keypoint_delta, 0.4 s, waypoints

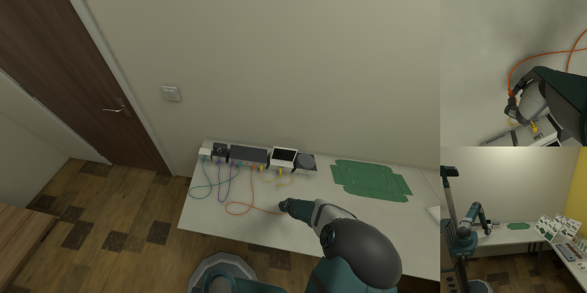R 388 832 236, 71 52 47, -60 80 2, 1, tips 17 34 107, 18 57 108, 7 44 66. Base. Head 100 54. Camera 877, 0 81 59, 100 0 0

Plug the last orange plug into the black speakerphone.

R500500500497503500503496500t500503499i500497499m500500500 B593500501
